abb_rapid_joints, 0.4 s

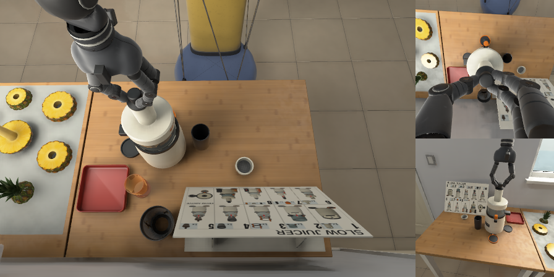R joints 137 29 -129 101 -68 37 66, 765 -187 366, 0 2 -100, 0 100 2, 19, tips 0 -22 177, 15 23 179, -15 16 177. Torso joints 606. Base. Camera 1046 -14 855, -35 -2 -94, -1 100 -2
MoveAbsJ [137.2,28.6,-129.3,101.4,-67.9,37.3,66.3], vmax, fine, tool0;
g_MoveTo 19.4;
Set_thumb [0.0,-22.2,176.5];
Set_index [15.2,23.1,178.5];
Set_middle [-15.2,16.4,176.5];
Set_torso [605.9];
Set_base [0.0,0.0,0.0];

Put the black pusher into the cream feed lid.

g_MoveTo 38.5;
Set_thumb [0.0,-32.3,176.5];
Set_index [15.2,33.2,178.5];
Set_middle [-15.2,30.2,177.5];
Set_base [-0.1,0.0,0.0];
